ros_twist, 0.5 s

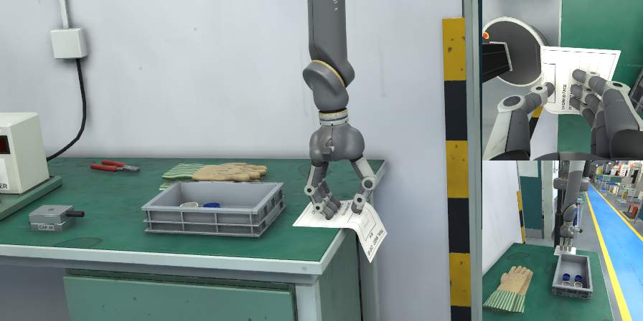R 462 59 845, -5 0 -100, 100 0 -5, 29, tips 0 -28 176, 30 26 178, 0 25 178, -30 26 178. Camera 54 1615 1418, 36 -89 -27, -93 -35 -10

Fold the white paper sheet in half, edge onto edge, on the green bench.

twist: {linear: {x: -0.005, y: -0.005, z: -0.012}, angular: {x: -0.01, y: -0.28, z: 0.00}}
gripper: {position: 0.031}
thumb: {thumb_x: 0.000, thumb_y: 0.000, thumb_z: 0.000}
index: {index_x: 0.000, index_y: 0.000, index_z: 0.000}
middle: {middle_x: 0.000, middle_y: 0.003, middle_z: 0.003}
ring: {ring_x: 0.000, ring_y: 0.000, ring_z: 0.000}
